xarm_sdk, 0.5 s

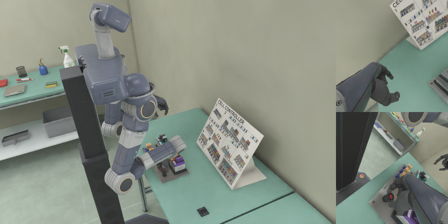R 187 -51 46, 0 0 -100, -25 97 0, 5, tips 5 32 125, 25 61 125, 7 45 69, -10 41 62, -22 40 56. L 330 322 145, 0 0 -100, -100 8 0, 24, tips 15 -19 124, 15 -73 125, 7 -43 74, -10 -40 66, -21 -39 59. Base. Camera -127 -1102 986, 29 82 -49, 92 -38 -9
right.set_servo_cartesian([187.2, -50.7, 46.3, 179.9, 0.1, -165.3])
right.set_gripper_position(48)
right.move_thumb(5.2, 32.3, 124.8)
right.move_index(24.6, 60.8, 125.4)
right.move_middle(6.6, 44.5, 69.4)
right.move_ring(-10.2, 41.2, 62.3)
right.move_little(-21.7, 40.0, 56.4)
left.set_servo_cartesian([330.2, 321.7, 144.6, -179.9, 0.0, -94.7])
left.set_gripper_position(212)
left.move_thumb(15.1, -19.4, 124.3)
left.move_index(15.3, -73.4, 125.2)
left.move_middle(6.7, -43.2, 73.7)
left.move_ring(-9.6, -40.0, 66.2)
left.move_little(-21.4, -39.4, 59.4)
base.move(0.0, 0.0, 0.0)

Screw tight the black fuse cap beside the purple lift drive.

right.set_servo_cartesian([187.4, -50.8, 46.0, 180.0, 0.1, -165.3])
right.set_gripper_position(0)
right.move_thumb(20.1, 42.1, 120.9)
right.move_index(16.5, 53.2, 122.5)
right.move_middle(6.6, 44.5, 68.6)
right.move_ring(-10.3, 41.1, 61.5)
right.move_little(-21.4, 40.0, 56.4)
left.set_servo_cartesian([330.1, 321.5, 144.7, -179.9, 0.0, -94.7])
left.move_thumb(14.6, -18.8, 124.5)
left.move_index(14.6, -73.7, 125.9)
left.move_middle(6.7, -43.9, 73.1)
left.move_ring(-9.6, -40.0, 66.3)
left.move_little(-20.9, -39.5, 58.9)
